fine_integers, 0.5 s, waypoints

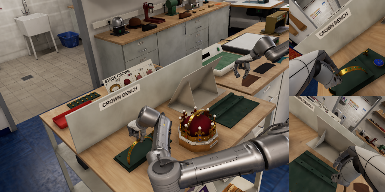R 571 -354 1101, 0 0 -100, 100 0 0, 20, tips 16 33 134, 26 69 136, 7 69 135, -11 44 71. L 710 345 992, 3 0 -100, -100 0 -3, 3, tips 16 -37 134, 17 -64 136, 7 -48 73, -11 -44 64. Base. Camera -81 898 1797, 68 -53 -50, -66 -74 -11
57121,-35438,110083,-22167,-22179,17,2004,1559,3254,13420,2579,6873,13556,692,6882,13509,-1067,4364,7122,71048,34532,99212,-22057,22055,-335,273,1628,-3692,13444,1686,-6390,13574,662,-4779,7346,-1077,-4356,6446,0,0,0

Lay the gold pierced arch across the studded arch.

57120,-35460,110074,-22167,-22178,11,1992,1599,3200,13418,2580,6865,13556,712,6910,13479,-1067,4363,7132,71053,34479,102756,-22044,22041,-363,0,1931,-6612,12245,2184,-3625,12270,667,-4791,6854,-1079,-4509,6143,-1,-5,0
